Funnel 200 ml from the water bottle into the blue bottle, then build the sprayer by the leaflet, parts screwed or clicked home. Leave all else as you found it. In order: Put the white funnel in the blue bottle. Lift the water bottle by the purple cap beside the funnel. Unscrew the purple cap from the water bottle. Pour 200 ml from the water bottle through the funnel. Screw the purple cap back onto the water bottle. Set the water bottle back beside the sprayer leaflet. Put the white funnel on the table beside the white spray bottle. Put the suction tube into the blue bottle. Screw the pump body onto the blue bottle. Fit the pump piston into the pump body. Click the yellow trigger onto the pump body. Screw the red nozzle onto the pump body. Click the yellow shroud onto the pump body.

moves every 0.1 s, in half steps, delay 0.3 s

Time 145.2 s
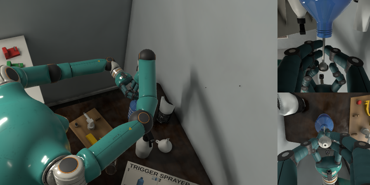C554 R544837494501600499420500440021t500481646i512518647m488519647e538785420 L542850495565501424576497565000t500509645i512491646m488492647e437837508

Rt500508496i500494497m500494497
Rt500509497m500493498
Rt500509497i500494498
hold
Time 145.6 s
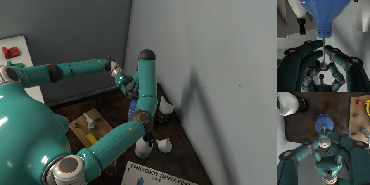C554 R544837494501600499420500440018t500482646i512517647m488517647e538785420 L542850495565501424576497565000t500509645i512491646m488492647e437837508

Rt500508497
hold
Lt500493497i500506497m500507497
Lt500497499i500502499m500502499
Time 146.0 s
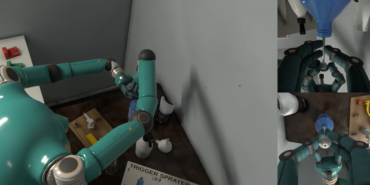C554 R544837494501600499420500440016t500483645i512516646m488517647e538785420 L542850495565501424576497565000t500509645i512491646m488492647e437837508

Lt500501500i500499500m500499500
Lt500502500i500498500m500498500
Lt500503500i500497500m500497500
Ri500495499m500495498 Lt500504500i500496500m500496500
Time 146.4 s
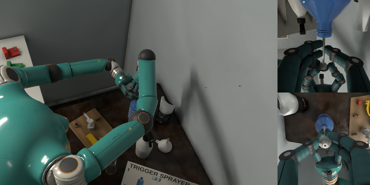C554 R544837494501600499420500440016t500484645i512516646m488517647e538785420 L542850495565501424576497565001t500509646i512491646m488492647e437837508

Rt500503499i500497499m500496499 Lt500511500i500488500m500488500
Ri500497500 Lt500511500m500489500
Rt500502500
Rt500497503i500501502m500501502
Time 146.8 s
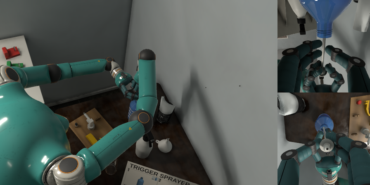C554 R544837494501600499420500440004t500490643i512511645m488511645e538785420 L542850495565501424576497565009t500513646i512487646m488488647e437837508

Rt500499503i500499502m500499502
Rt500501502i500497501m500498501
Rt500504501i500495500m500495500 L499500502t500503500i500498500m500497499
R500502500t500503500i500498500m500497500 L484500518
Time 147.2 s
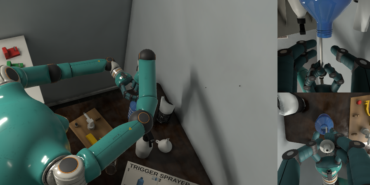C554 R544837494501600499420500440003t500490644i512510646m488510646e538785420 L542850495565501424576497565028t500523646i512478646m488478647e437837508

R500506500t500503499i500497499m500497499 L469500536i500498500m500498500
R500516500t500507497i500494498m500494498 L466500539
R500528502t500507497i500493498 L472500531
R500538502502500501500t500506497i500495498m500495498 L480500521
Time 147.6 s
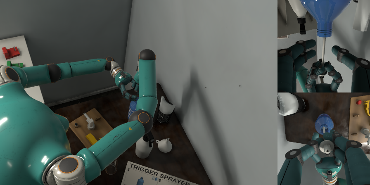C554 R544837494501600499420500440000t500493646i512507647m488507647e538785420 L539850498565501424576497565033t500526646i512476646m488476646e435837510

R500542500i500495498 L489500513
R500526498 L496500507
R498508500
hold
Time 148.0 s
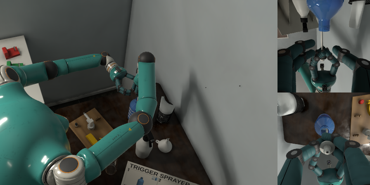C554 R544844494500600500420500440000t500495644i512504646m488504646e538790420 L534850504565501424576497565034t500526646i512475646m488475647e432836512

hold
R500514500500498500500
R500526502
R500528502
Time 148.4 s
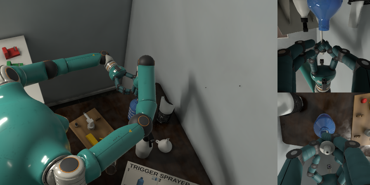C554 R543846494500600500420500440000t500495644i512504646m488504646e538790420 L534850505565501424576497565034t500526646i512475646m488475647e432836512

R500520502
R500518500
R500516500
R500516500
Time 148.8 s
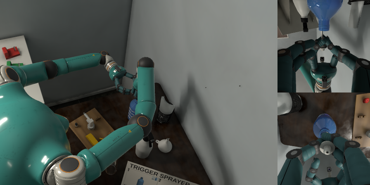C554 R544851495500600500420500440000t500496644i512504646m488504646e538793420 L534850505565501424576497565034t500526646i512475646m488475647e432836512

R500514500
hold
R500510498
hold
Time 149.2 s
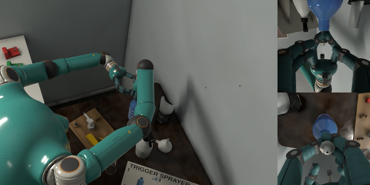C554 R544853495500600500420500440000t500496644i512503646m488504646e537794420 L534850505565501424576497565034t500526646i512475646m488475647e432836512

hold
R500498500
R502486500
R502476501
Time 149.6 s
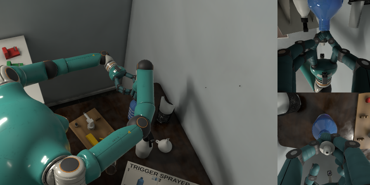C554 R543854494500600500420500440000t500495644i512503645m488503645e537795420 L534850504565501424576497565034t500526646i512475646m488475647e432836512

R500470500
R500472500
R500474500
R500484500
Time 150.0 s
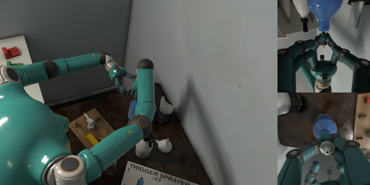C554 R544850495500600500420500440000t500495644i512503646m488504645e538793420 L534850505565501424576497565034t500526646i512475646m488475647e432836512

hold
hold
hold
Rt500505498
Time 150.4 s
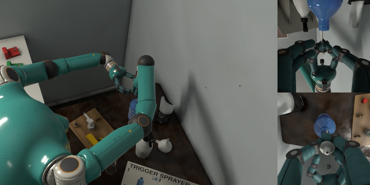C554 R544846494500600500420500440000t500495644i512503646m488504645e538791420 L534850505565501424576497565034t500526646i512475646m488475647e432836512

hold
hold
hold
R502514500
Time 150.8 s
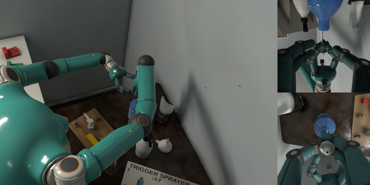C554 R543846494500600500420500440000t500495644i512503646m488504645e538791420 L534850505565501424576497565034t500526646i512475646m488475647e432836512

R502526500
R500526500
R500520500
R500518498
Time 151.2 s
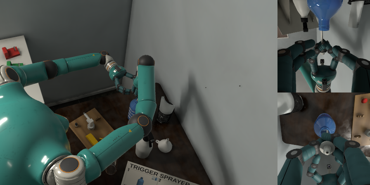C554 R544848494500600500420500440000t500496644i512503646m488504645e538792420 L534850505565501424576497565034t500526646i512475646m488475647e432836512

R500516500
R500516500
R500514500
R500510500
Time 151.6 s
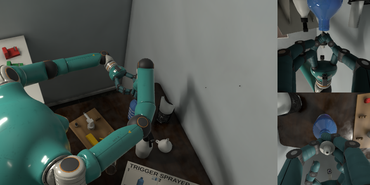C554 R544852494500600500420500440000t500496644i512503646m488504645e537794420 L534850505565501424576497565034t500526646i512475646m488475647e432836512

hold
hold
R500498500
R500486500e506486499
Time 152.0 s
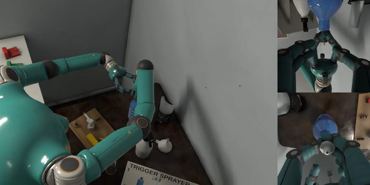C554 R544853494500600500420501440000t500496644i512503646m488504645e537795420 L534850504565501424576497565034t500526646i512475646m488475647e432836512

R500476500e506480499
R500470500
R500470500
R502476500
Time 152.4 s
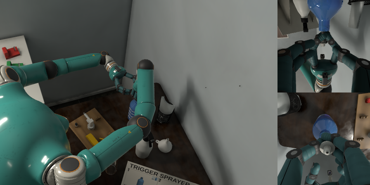C554 R544852495500600500420500440000t500496644i512503646m488504645e538793420 L534850505565501424576497565034t500526646i512475646m488475647e432837512

R502486500
hold
hold
R498512499
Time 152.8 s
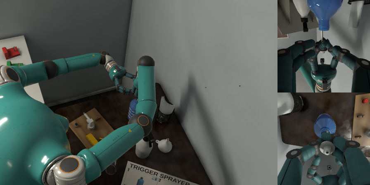C554 R544846494500600500420500440000t500496644i512503646m488504645e538790420 L534850505565501424576497565034t500526646i512475646m488475647e432836512

R496524499
R496528499
R498522500
R500518500
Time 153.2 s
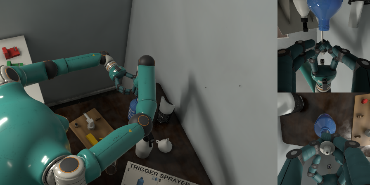C554 R544848494500600500420500440000t500496644i512503646m488504645e538792420 L534850505565501424576497565034t500526646i512475646m488475647e432836512

R500516500
R500516500i500495498
R500514500
R502508500
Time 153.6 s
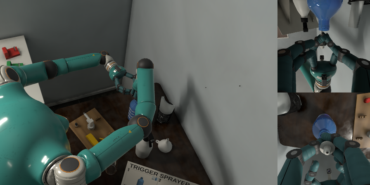C554 R543852494500600500420500440000t500496644i512503646m488504645e538794420 L534850505565501424576497565034t500526646i512475646m488475647e432836512

R502508500
Ri500496499
hold
hold
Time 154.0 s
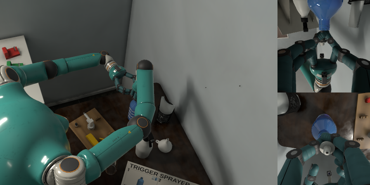C554 R543854494500600500420500440000t500495644i512503645m488503645e538794420 L534850504565501424576497565034t500526646i512475646m488475647e432836512

R502504501
R502498501t500504498i500497499
Rt500501500i500499500m500499500
Rt500499500i500500499m500501500
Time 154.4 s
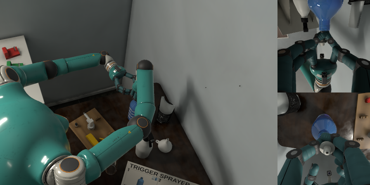C554 R543854494500600500420500440000t500495644i512503645m488503645e538794420 L534850504565501424576497565034t500526646i512475646m488475647e432836512

Rt500498500i500502500m500502500
Rt500496500i500503500m500503500
Rt500496500i500505500m500504500
Rt500496501
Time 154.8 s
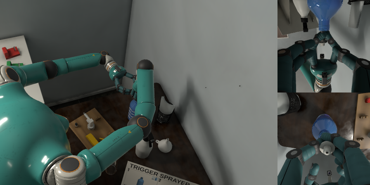C554 R543853494500600500420500440000t500495645i512504646m488505646e538794420 L534850505565501424576497565034t500526646i512475646m488475647e432836512

Ri500503501m500503501
Rt500496501i500504501m500504501
Rt500495501
Ri500503500m500503500
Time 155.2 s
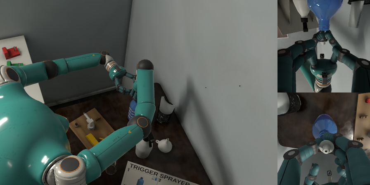C554 R543853494500600500420500440000t500491645i512508646m488508646e538794420 L534850505565501424576497565034t500526646i512475646m488475647e432836512

Ri500503500
Rt500498499i500504500m500505500
Rm500503500
Rt500497500i500504501m500504501
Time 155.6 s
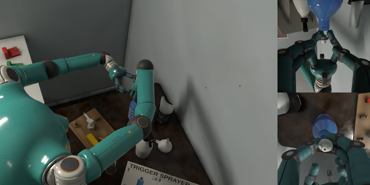C554 R543853494500600500420500440008t500486646i512511646m488511646e538794420 L534850505565501424576497565034t500526646i512475646m488475647e432836512

R500502500
Rt500496500i500505500m500504500
R498504500t500497500i500505500m500505500
R498506500t500497500i500506500m500506500
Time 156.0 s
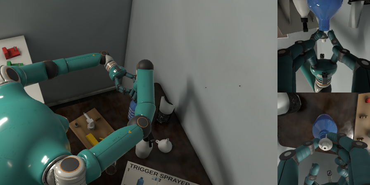C554 R543853494500600500420500440014t500484645i512515646m488515646e538794420 L534850505565501424576497565034t500526646i512475646m488475647e432836512

R500504500t500497500
R500502500t500495500i500504500m500504500
R500502500
R500502500
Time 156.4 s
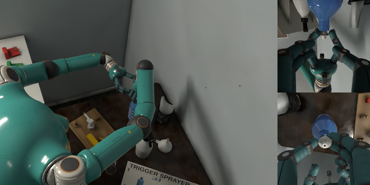C554 R543854494500600500420500440023t500480645i512520646m488520646e538795420 L534850505565501424576497565034t500526646i512475646m488475647e432836512

hold
Rt500497500i500503500m500504500
Rt500497500i500503500
hold
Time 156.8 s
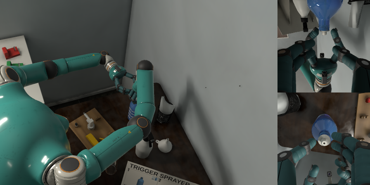C554 R543854494500600500420500440030t500476645i512523646m488523646e538795420 L534850505565501424576497565034t500526646i512475646m488475647e432836512

hold
hold
hold
R493456496 Lt500501500i500499500m500499500
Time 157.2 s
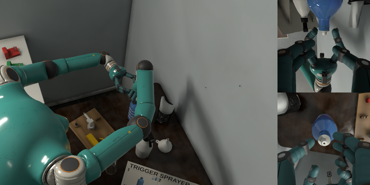C554 R543854494500600500420500440036t500473645i512526647m488526646e538795420 L534850505565501424576497565034t500526646i512475646m488475647e432836512

R481414490500498502500t500499500i500501500 Lt500504500i500496500m500496500
R455410482500492500500 L498500500t500505500i500494500m500494500
R430430473500488500500t500499500i500502500m500501500e517468484 L499502502502500501500t500503500i500497500m500496500
R419436468500486500500t500499500i500501500 L499500502t500507500i500493500m500493500
